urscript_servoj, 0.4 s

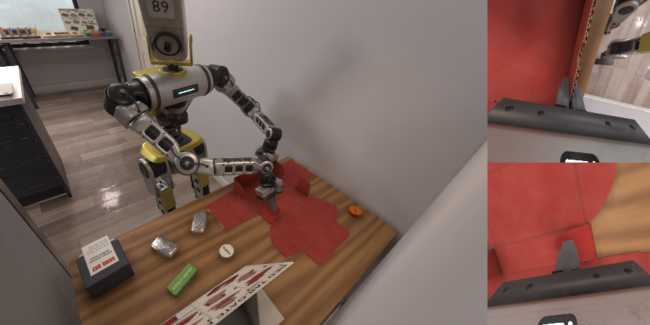R joints 49 -13 -59 50 18 -74 66, 535 87 840, 37 3 -93, -18 -98 -10, 0. L joints 7 47 -24 109 60 -85 -70, 348 249 832, -1 -27 -96, -99 16 -4, 3. Torso joints 484. Base. Camera 806 -519 1567, -47 63 -61, 76 65 8
servoj([0.8506, -0.2298, -1.0337, 0.8669, 0.3189, -1.2950, 1.1463]) # right
rq_move(255) # right
servoj([0.1188, 0.8271, -0.4144, 1.9035, 1.0412, -1.4864, -1.2219]) # left
rq_move(249) # left
set_torso([0.484])
set_base([0.000, 0.000, 0.0000])

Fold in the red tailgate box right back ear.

servoj([0.8910, -0.2758, -1.0769, 0.7571, 0.3313, -1.2607, 0.9757]) # right
servoj([0.1283, 0.8251, -0.4227, 1.9008, 1.0379, -1.4965, -1.2248]) # left
rq_move(255) # left
